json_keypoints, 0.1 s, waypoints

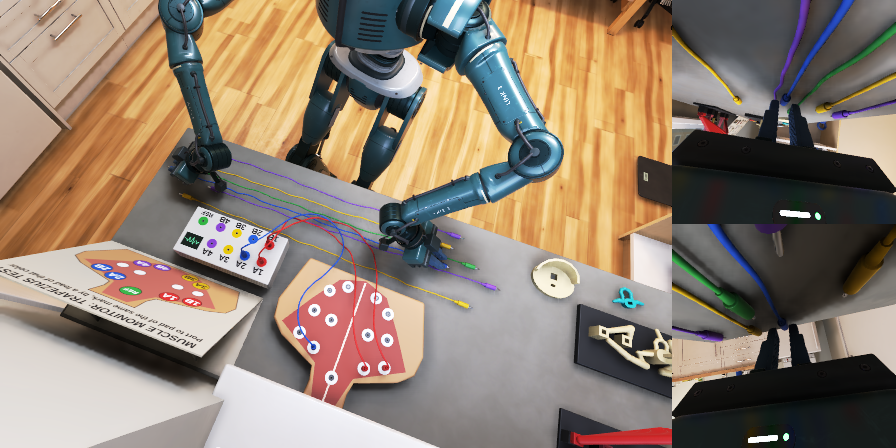R 553 -251 805, 20 -73 -65, 96 26 0, 16. L 347 484 806, -21 74 -64, -96 -27 0, 16. Base. Camera 747 370 1632, -36 -18 -92, -58 81 6
{"right": {"points": [528.6, -162.5, 882.3, 535.6, -255.3, 804.5, 570.0, -245.9, 804.5]}, "left": {"points": [371.7, 394.8, 882.1, 329.5, 478.8, 805.5, 363.8, 488.5, 805.5]}, "base": [0.0, 0.0, 0.000]}

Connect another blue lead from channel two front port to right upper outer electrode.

{"right": {"points": [528.7, -165.3, 876.0, 536.1, -258.0, 798.0, 570.5, -248.5, 798.2]}, "left": {"points": [366.7, 396.4, 876.3, 325.1, 480.1, 798.9, 359.4, 489.8, 799.1]}}
